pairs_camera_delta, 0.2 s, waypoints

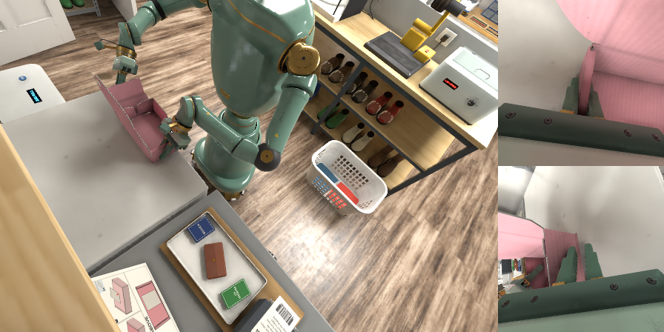R -489 -280 880, -27 96 11, -64 -26 72, 14. L -314 -43 843, -62 69 38, -65 -72 26, 9. Base. Camera 785, 22 -49 -85

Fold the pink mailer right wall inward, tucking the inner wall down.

R: position x=+8 y=+13 z=-5 rotation rx=+0.1 ry=+0.1 rz=+0.0 grip=+40 | L: position x=-2 y=+5 z=+6 rotation rx=-0.7 ry=-0.7 rz=+0.0 grip=-1 | base forward=+0 left=+0 turn_left=+0.0
